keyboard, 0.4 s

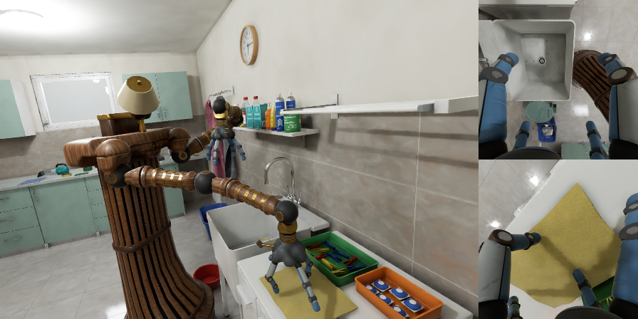R 127 647 787, 0 100 0, 93 0 37, 100, tips 0 -59 179, 146 0 158, 0 60 179, -146 0 158. L -102 261 1334, 0 100 0, -42 0 -91, 195, tips 0 110 179, 110 0 179, 0 -110 179, -110 0 179. Camera 1539, -2 20 98, 100 10 0

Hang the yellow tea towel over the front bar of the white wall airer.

R> f20 e1
